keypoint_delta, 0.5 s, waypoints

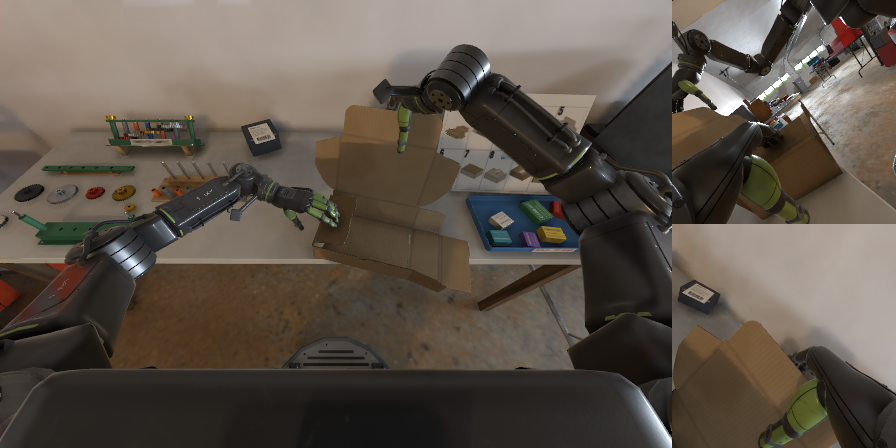R 143 323 503, -2 98 20, -13 -20 97, 96, tips 15 -12 123, 21 105 124, 4 106 125, -13 107 122, -28 103 103. L -55 523 361, 51 85 -14, -82 53 23, 96, tips 15 12 123, 21 -106 124, 4 -106 126, -12 -107 121, -28 -105 102. Base. Head 0 55. Camera 1299, 0 82 57, 100 0 0

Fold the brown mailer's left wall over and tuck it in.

R490492464t500500500i500500500m500500501r500500500l500501499 L498502501496500500498503501i500500500m500507501r500499500l500500500 B500500500 E500500
